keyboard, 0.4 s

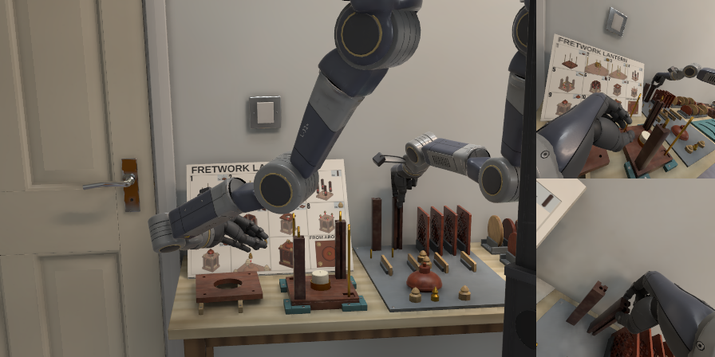R 342 441 1720, -2 96 28, -7 -28 96, 9, tips 15 29 124, 16 62 126, 6 44 69, -10 40 61, -21 40 55. L -27 435 1368, 86 49 13, 2 22 -98, 11, tips 15 -34 124, 21 -60 126, 4 -60 125, -12 -60 122, -28 -62 109. Base. Camera 581, -1 21 98, 100 3 0

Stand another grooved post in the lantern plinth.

R> r8 x9 middle 0 0 -4 ring 0 1 -3 little 0 1 -3 L> x1
